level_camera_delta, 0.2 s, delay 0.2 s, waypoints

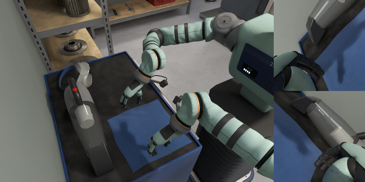R -33 581 490, 0 100 0, -89 0 -45, 34, tips 13 16 105, 18 63 105, 3 63 105. L 61 587 305, 1 100 0, 89 -1 45, 34, tips 13 -16 104, 18 -63 105, 4 -63 105. Camera 632, -2 72 70, 100 3 0

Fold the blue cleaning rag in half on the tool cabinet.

R501515498500499500500t500499500i500501500m500500500 L500509500500500500501t500501500i500500500m500499500
